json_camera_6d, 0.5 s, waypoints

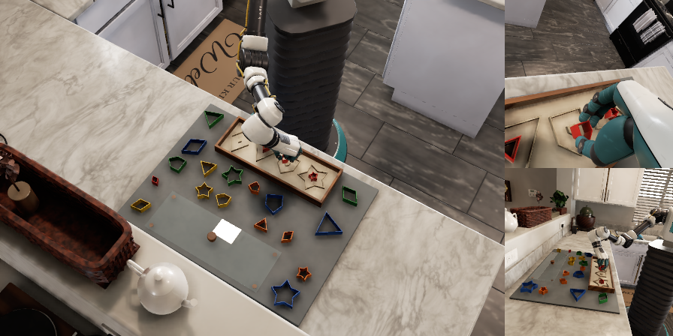R 110 -39 1870, -1 53 85, 99 -13 9, 18, tips 15 29 124, 24 62 125, 7 63 125, -10 43 56, -22 42 51. Base. Camera 1642, 1 -53 -85
{"arm": {"position": [0.110, -0.039, 1.870], "rotation": [-0.158, -0.836, 0.526, 0.987, -0.128, 0.092], "gripper": 0.018, "thumb": [0.015, 0.029, 0.124], "index": [0.024, 0.062, 0.125], "middle": [0.007, 0.063, 0.125], "ring": [-0.010, 0.043, 0.056], "little": [-0.022, 0.042, 0.051]}, "base": [0.000, 0.000, 0.000]}

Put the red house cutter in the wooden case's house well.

{"arm": {"position": [0.120, -0.039, 1.875], "rotation": [-0.214, -0.827, 0.520, 0.977, -0.176, 0.121], "gripper": 0.003, "thumb": [0.016, 0.040, 0.121], "index": [0.023, 0.058, 0.125], "middle": [0.006, 0.058, 0.123], "ring": [-0.010, 0.042, 0.057], "little": [-0.022, 0.042, 0.051]}, "base": [0.000, 0.000, 0.000]}
